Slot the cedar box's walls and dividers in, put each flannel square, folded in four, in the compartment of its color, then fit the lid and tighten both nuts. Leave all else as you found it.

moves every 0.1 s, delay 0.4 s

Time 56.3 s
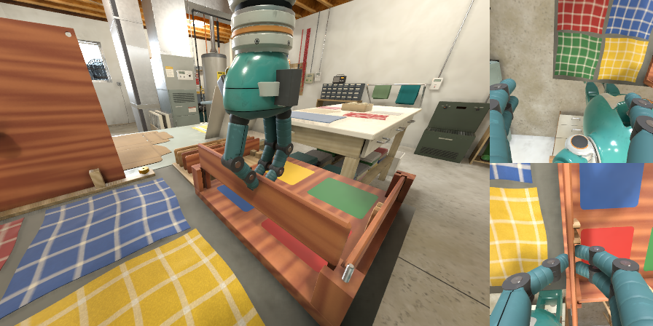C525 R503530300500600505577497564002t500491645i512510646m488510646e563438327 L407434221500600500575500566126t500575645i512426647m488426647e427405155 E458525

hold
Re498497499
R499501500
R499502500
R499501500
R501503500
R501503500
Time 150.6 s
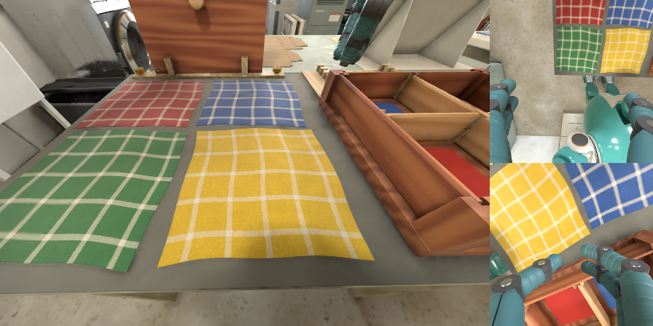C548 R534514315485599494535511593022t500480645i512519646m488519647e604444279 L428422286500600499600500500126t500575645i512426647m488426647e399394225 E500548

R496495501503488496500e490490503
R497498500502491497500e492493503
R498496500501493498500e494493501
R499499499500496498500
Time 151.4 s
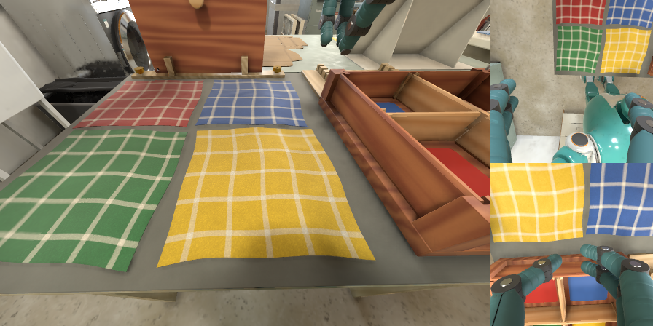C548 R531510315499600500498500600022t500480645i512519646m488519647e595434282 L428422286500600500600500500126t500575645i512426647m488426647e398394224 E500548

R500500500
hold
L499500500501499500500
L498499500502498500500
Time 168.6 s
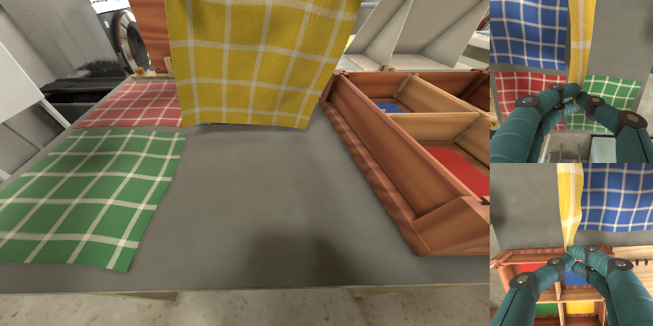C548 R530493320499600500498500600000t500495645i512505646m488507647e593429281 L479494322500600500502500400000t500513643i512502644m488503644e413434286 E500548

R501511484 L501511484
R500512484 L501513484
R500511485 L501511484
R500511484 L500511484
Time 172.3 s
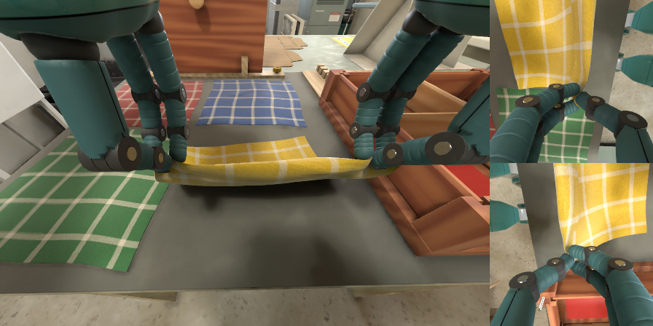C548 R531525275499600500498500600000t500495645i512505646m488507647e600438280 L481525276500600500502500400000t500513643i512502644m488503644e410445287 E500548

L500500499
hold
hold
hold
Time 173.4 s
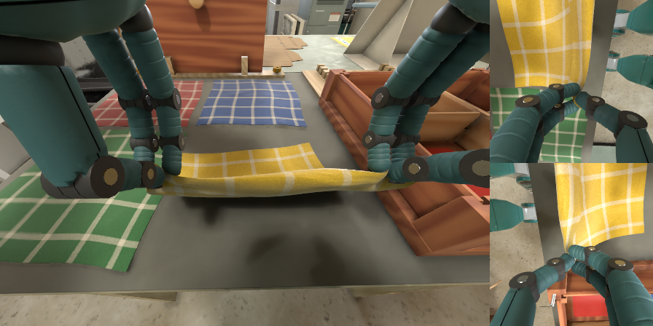C548 R532525272499600500497500600000t500495645i512505646m488507647e600438280 L481525272500600500503500400000t500513643i512502644m488503644e411445287 E500548

R498512512500497500500 L497513506500497500500
R498511513500497500500 L497511509500497500500
R498509514 L497508512
R498507514500498500500 L497507514500498500500
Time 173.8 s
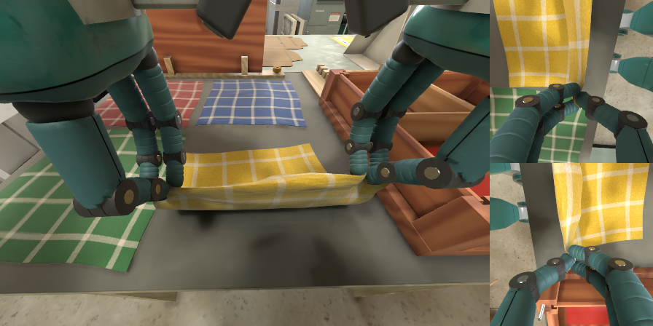C548 R531530276500600499494501600000t500495645i512505646m488507647e599442282 L480531273500600500507500400000t500513643i512502644m488503644e410449288 E500548

R498506514500498500500e496501502 L497506514500498500500
R498507515501498500500e496501502 L497506514500498500500
R498507516501498500500e496503503 L498507514
R497509515 L498510513500499500500
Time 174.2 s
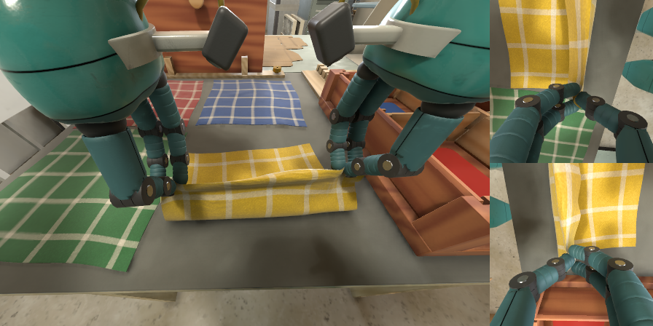C548 R530534282500600499490501599000t500495645i512505646m488507647e598445283 L479535278500600499510499401000t500513643i512502644m488503644e408452287 E500548

R497509514500499500500 L498510512
R498510512 L498509512
R499512511 L499510511
R500513511 L500511510
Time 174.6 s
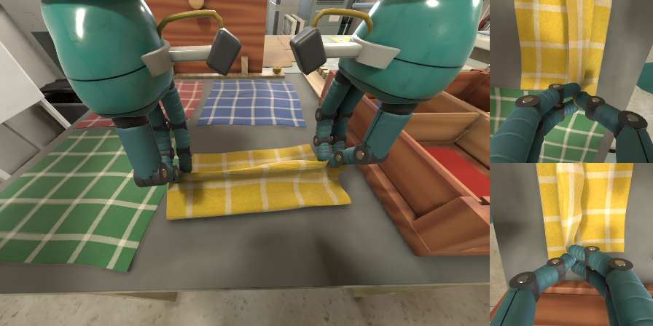C548 R529538289500600499488501599000t500495645i512505646m488507647e595447285 L478538284500600499513499401000t500513643i512502644m488503644e407454287 E500548

R499512512 L500512510
R499511510 L499510509
R499510508 L499508508
R499507507 L499507507501499500500
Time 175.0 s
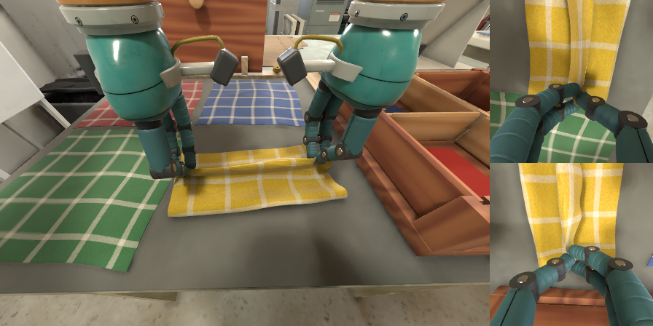C548 R528543294500600499487501599000t500495645i512505646m488507647e594450286 L477543289500600499513499401000t500513643i512502644m488503644e408457287 E500548

R500504506500499500500 L499505505
R500503502
hold
hold
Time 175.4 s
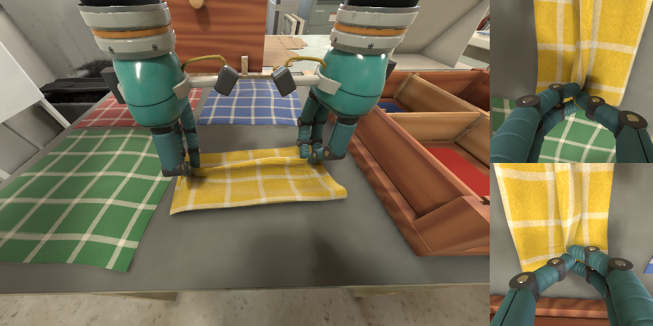C548 R527547298500600500487500599000t500495645i512505646m488507647e592453287 L477546292500600500513500401000t500513643i512502644m488503644e408459287 E500548

hold
hold
R500498501 L500498501
R500495502 L499495502
R500492502 L499493503e500492500
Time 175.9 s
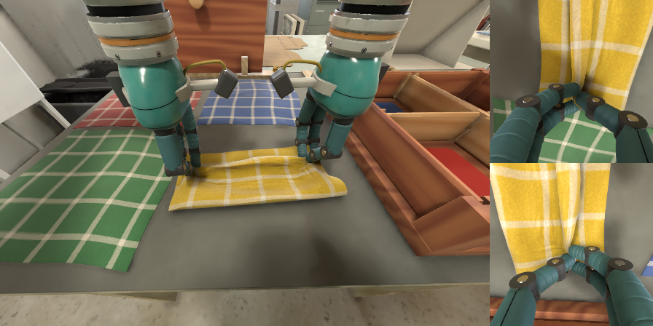C548 R527547298500600499486500599000t500495645i512505646m488507647e592454287 L477547293500600500513500401000t500513643i512502644m488503644e408459287 E500548

R499491503 L499492503
R499492505 L499492505
R499494507 L499493507499500500500
R499497509 L499497509
R499501509 L499501510
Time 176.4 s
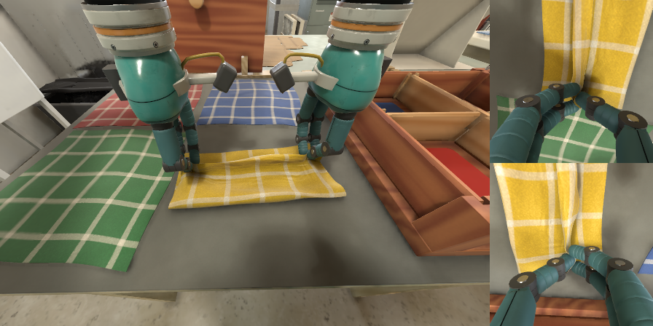C548 R527545299500600499486501599000t500495645i512505646m488507647e592452287 L477545294500600500513500401000t500513643i512502644m488503644e408457287 E500548

R499504507 L499504508
R500506504 L500506505
R501506499 L501507500
R501506495 L501507494
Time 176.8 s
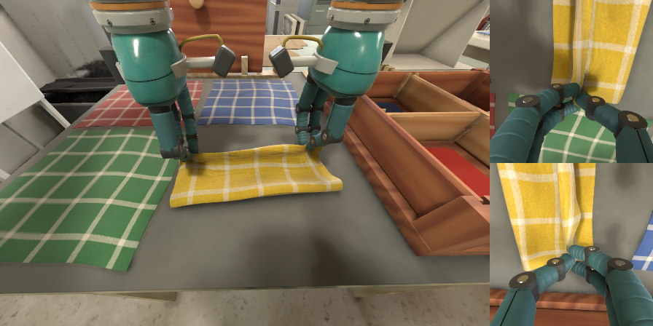C548 R527543302500600499486500599000t500495645i512505646m488507647e592451287 L476543297500600499513499401000t500513643i512502644m488503644e408456287 E500548

R501506493 L501506492
R501505493 L501506493
R501504495 L501505496
R501504497e499499500 L500503497
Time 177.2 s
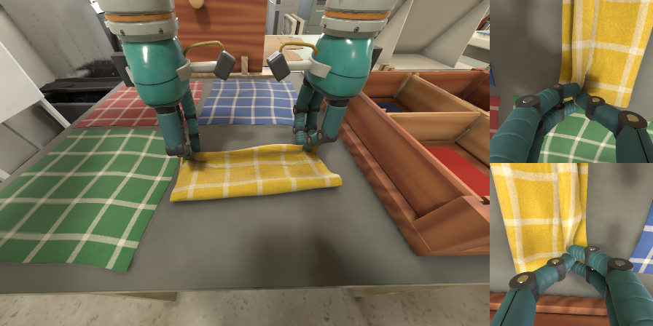C548 R527545303500600499486501599000t500495645i512505646m488507647e591453287 L476545298500600499513499401000t500513643i512502644m488503644e408458287 E500548

R500503498
L500501500
R500501500 L500501500
hold
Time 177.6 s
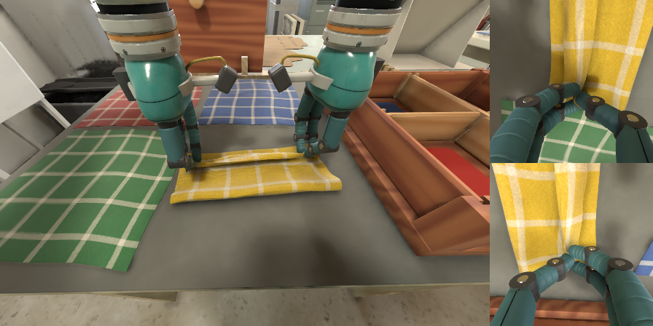C548 R527547301500600499486501599000t500495645i512505646m488507647e592454287 L477548296500600499513499401000t500513643i512502644m488503644e408459288 E500548

hold
hold
Rt500520488i500486493m500484492 Lt500485493i500511494m500509494
Rt500503496i500500498m500498497 Lt500497498i500495500m500494500
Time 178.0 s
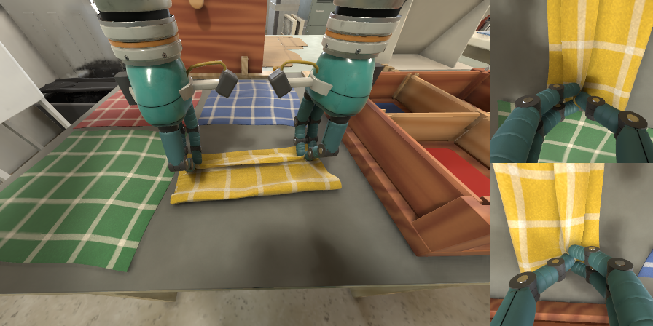C548 R527548300500600499486501599000t500495645i512505646m488507647e591454287 L477548296500600499513499401000t500513643i512502644m488503644e409459288 E500548

Rt500483499i500517500m500515499 Lt500511502i500481502m500478502
Rt500476500i500523501m500519500 Lt500516503i500476502m500473503
Rt500477501i500521501m500520501 Lt500516503i500478502m500474502
Rt500488501i500511501m500511501 Lt500508501i500485501m500485501
Rt500496500i500504500 Lm500494500
hold
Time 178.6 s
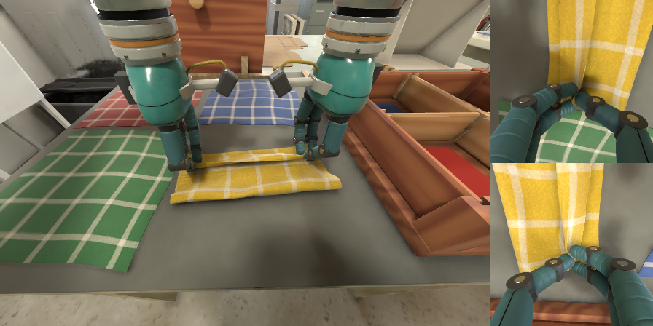C548 R527548300500600499486501599009t500487644i512513646m488513646e591454287 L477548296500600499513499401009t500518644i512491645m488491645e408459288 E500548

hold
hold
hold
hold
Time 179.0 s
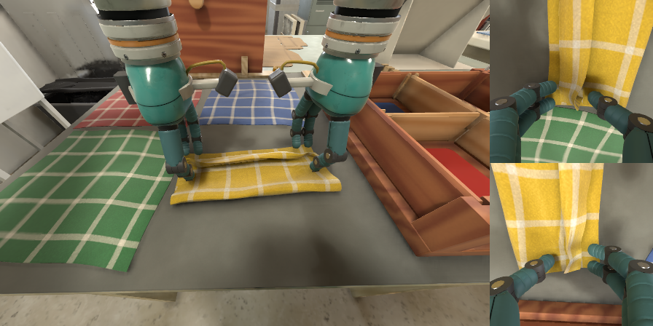C548 R527548300500600499486501599040t500470645i512528647m488528647e591454287 L477548296500600499513499401040t500529646i512473647m488472647e408459288 E500548

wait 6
R500498500 L500498500
R500495500 L499495500
R500491500 L499491500
R500487500 L500487500
R500482499 L500482500
R500477499 L500476500
R500475499 L501476500
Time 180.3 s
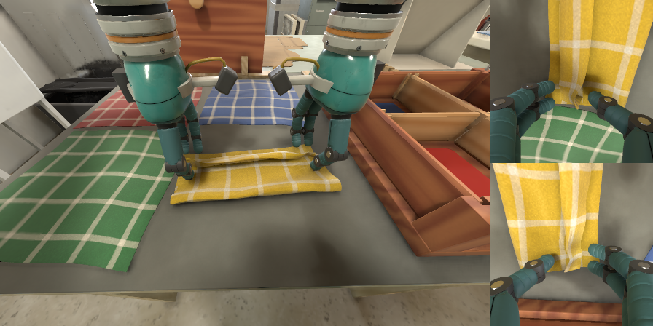C548 R527546300500600500486500599041t500470645i512528647m488528647e592452287 L476546296500600499513499401040t500529646i512472647m488472647e408458287 E500548

R500479499 L500480500
R500487500 L500487500
L500494500
hold
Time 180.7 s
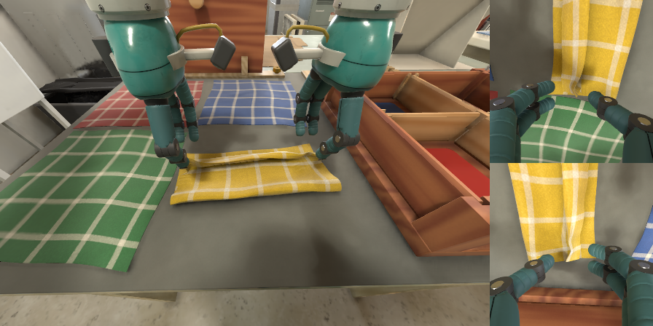C548 R527537300499600500486500599041t500470645i512528647m488528647e593447285 L477537296500600500513500401040t500529646i512472647m488472647e407452286 E500548

R500500501
hold
R500502499 L500502500
R500506498 L501506499
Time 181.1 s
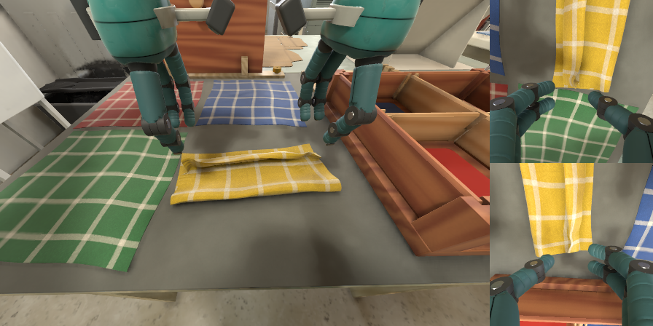C548 R527533300500600499486500599041t500470645i512528647m488528647e594445285 L477533296500600499513499401040t500529646i512472647m488472647e406451286 E500548

R500511497 L502510497
R500514495 L502514496
R500516494 L502517495e505507503
R499517494500501501500e497507502 L503517495
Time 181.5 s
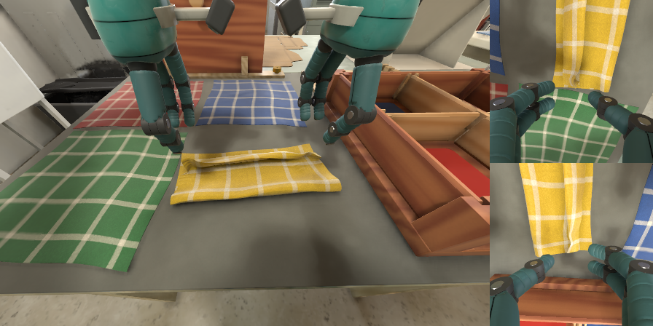C548 R527533300500600499486500599041t500470645i512528647m488528647e594446285 L477533296500600499513499401040t500529646i512472647m488472647e406451286 E500548

R499517494 L503516495
R499516494 L503516495
R499515494 L502514496500501500500
R500511496 L501510497
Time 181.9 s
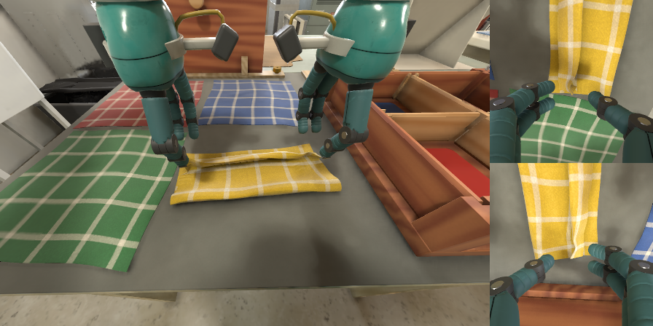C548 R527540298500600499486501599041t500470645i512528647m488528647e593449286 L477540294500600499513499401040t500529646i512472647m488472647e408455287 E500548

R499506498 L501506498
R499502499
hold
hold
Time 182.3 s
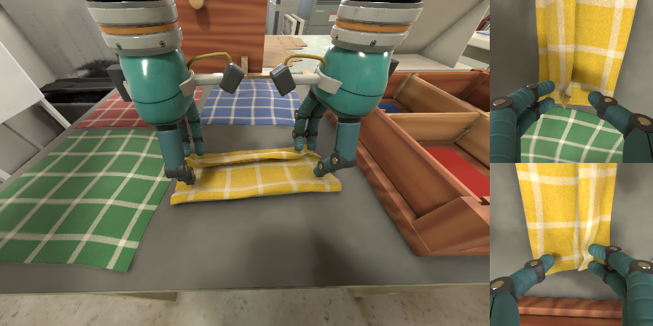C548 R527547295499600499487501599041t500470645i512528647m488528647e592453287 L479546292500600499513499401040t500529646i512472647m488472647e410459288 E500548

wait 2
R500501500 L500501500
hold
R500502500 L500502500
hold
R500501500 L500501500
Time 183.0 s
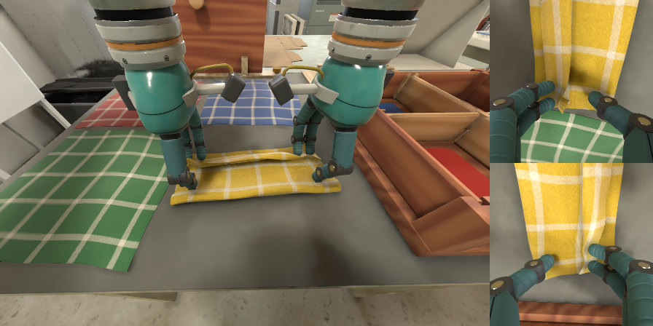C548 R527548295499600499487500599041t500470645i512528647m488528647e592454287 L479547291500600499512499401040t500529646i512472647m488472647e410459288 E500548

R500501500 L500501500
R500502500 L500502500
hold
hold
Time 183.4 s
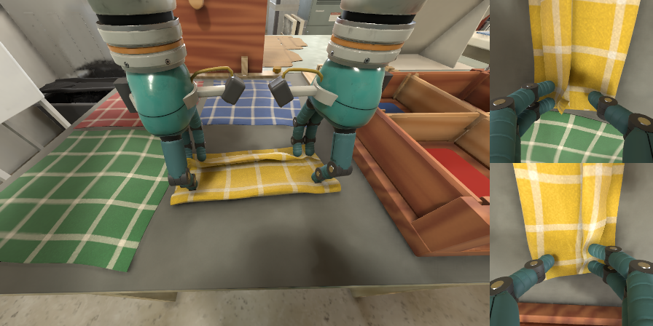C548 R527548295499600499487500599041t500470645i512528647m488528647e592454287 L479548291500600499513499401040t500529646i512472647m488472647e410460288 E500548

Rm500501500
hold
Rt500496500i500504500m500506500 Lt500504500i500496500m500496500
Rt500487500i500513500m500516500 Lt500512500i500488500m500488500
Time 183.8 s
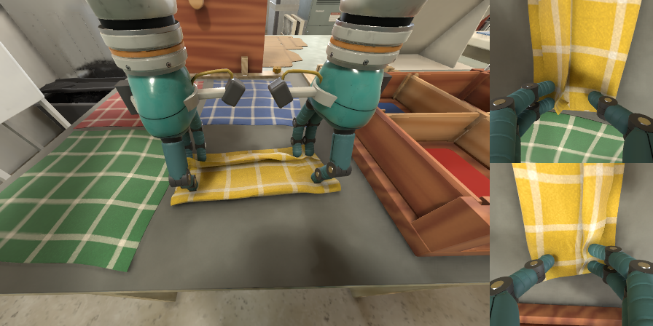C548 R527549295499600500487500599040t500470645i512528647m488528646e592454287 L479549291500600499513499401040t500529646i512472647m488472647e410460288 E500548

Rt500481500i500522499m500526499 L500501500t500519500i500480500m500481500
Ri500522499m500525498 Li500484500m500484500
R500501500t500490500i500514499m500514499 L500501500
Rt500494500i500502500m500500501 Li500494499m500494499
Rt500498500m500494501 L500501500i500497500
R500501500t500501500i500496501 L500501500i500499500m500497500
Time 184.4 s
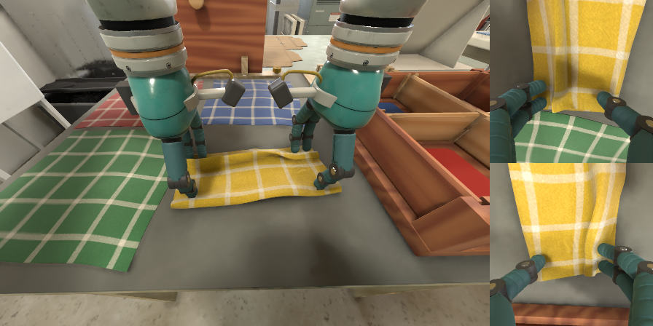C548 R527549295499600499487500599077t500454645i512547646m488550646e592454287 L479549291500600499513499401072t500546646i512456647m488457647e410460288 E500548

Rt500505500m500498500 L500501500m500499500
R500501500t500508500i500495500m500497500 L500502500
R500502500t500512500i500492500m500493501
Rt500511499i500491500m500492500 L500501500
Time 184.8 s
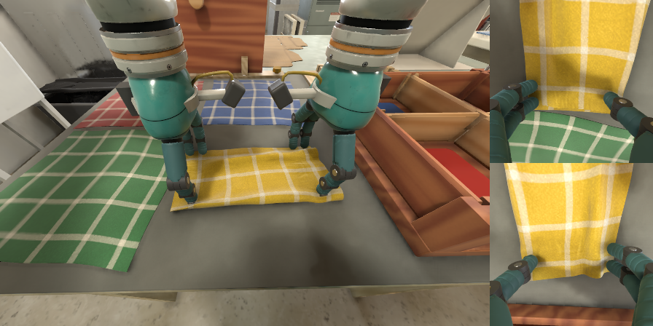C548 R527549295499600499487500599082t500450645i512550646m488550646e592455287 L479549291500600499513499401080t500549646i512452647m488451646e410460288 E500548

Rt500508499i500491500m500492500 Lm500500501
R501501499i500492500m500492500
hold
Lm500501500
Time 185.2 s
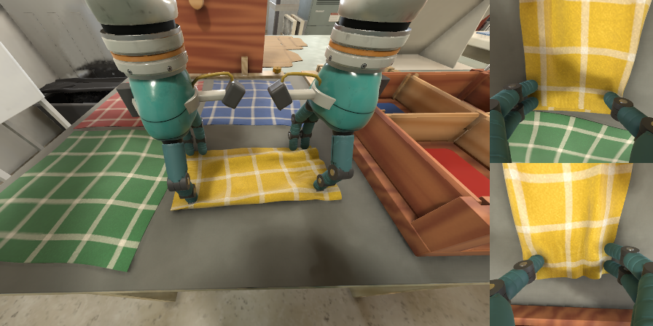C548 R526549295499600500487500599067t500461645i512545646m488546647e592455287 L479549292500600500513500401080t500549646i512452647m488451646e410460288 E500548

Rt500501501i500496500
Rt500500501i500497500 L500500500
hold
L500501500
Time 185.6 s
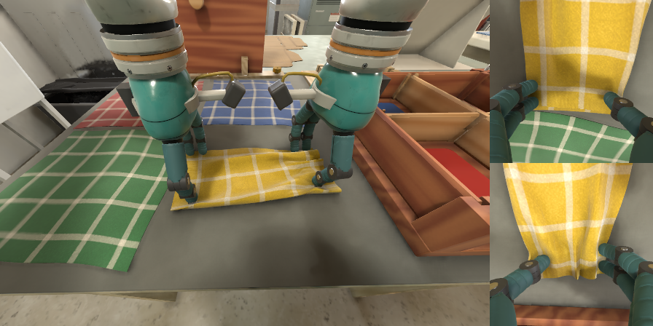C548 R527549295499600500487500599057t500466645i512539646m488541646e592455287 L479549292500600500513500401080t500549646i512452647m488452647e410460288 E500548

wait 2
R500500499
Lm500501500
hold
R500500500
hold
R500499500
hold
Li500500499
Rm500499500
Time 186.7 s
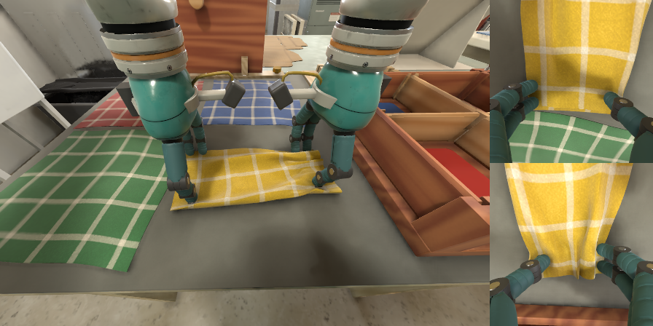C548 R527549295499600499487500599056t500465645i512538646m488539647e592454287 L479549292500600500513500401080t500549646i512452647m488452647e410460288 E500548

R500499501t500490500i500506500m500505500
Rt500486500i500511500m500509500
R500499500 Li500500501
R500499499 L500498500
R500497500 L500495500
